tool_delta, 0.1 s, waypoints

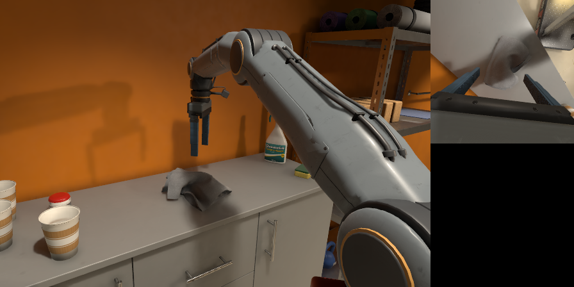R -45 308 997, 0 100 0, -23 0 -97, 128. Camera 1349, 1 28 96, 100 -3 0

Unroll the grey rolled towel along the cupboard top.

R501496504500500537501
